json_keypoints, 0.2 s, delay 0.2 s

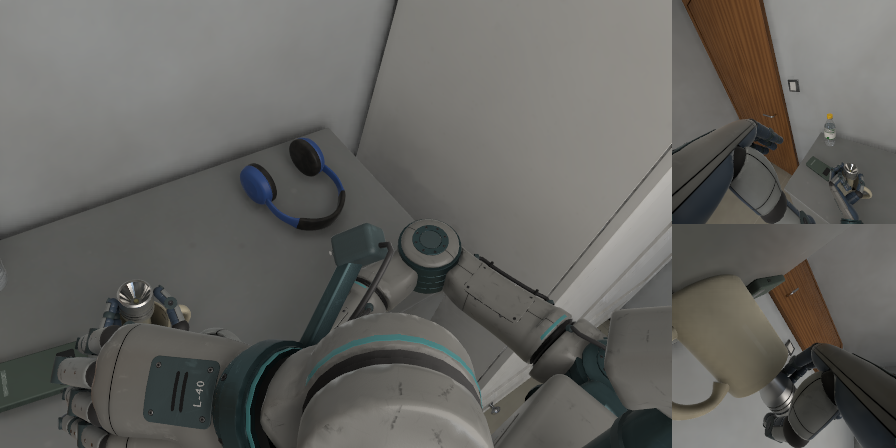R 568 153 1098, 87 -32 37, 34 94 2, 44, tips 16 16 122, 24 74 123, 7 75 122, -8 29 64, -17 31 56. L 350 245 1385, 37 -27 -89, -71 -70 -8, 93, tips 15 10 122, 21 -103 119, 4 -105 123, -13 -106 119, -28 -102 98. Camera 178 346 1781, 35 -55 -76, -71 -68 17
{"right": {"points": [463.8, 192.0, 1054.4, 557.6, 123.3, 1097.9, 579.3, 183.3, 1098.9], "thumb": [15.6, 15.7, 121.8], "index": [24.5, 73.7, 123.1], "middle": [6.6, 75.2, 122.4], "ring": [-8.1, 28.8, 64.3], "little": [-17.5, 31.2, 56.3]}, "left": {"points": [306.4, 277.2, 1492.3, 310.2, 205.6, 1380.6, 390.3, 285.0, 1389.8], "thumb": [15.0, 9.8, 122.0], "index": [21.3, -103.4, 119.1], "middle": [4.0, -104.9, 122.9], "ring": [-12.6, -105.6, 119.4], "little": [-28.3, -101.5, 98.4]}}

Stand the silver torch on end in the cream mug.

{"right": {"points": [460.1, 193.0, 1055.7, 547.9, 107.7, 1099.0, 581.7, 200.9, 1100.5], "thumb": [15.5, 0.5, 121.5], "index": [23.5, 93.8, 122.1], "middle": [6.7, 95.2, 122.2], "ring": [-9.1, 30.6, 76.3], "little": [-17.5, 31.9, 66.7]}, "left": {"points": [306.3, 277.2, 1492.4, 310.1, 205.6, 1380.8, 390.1, 285.0, 1389.9]}}
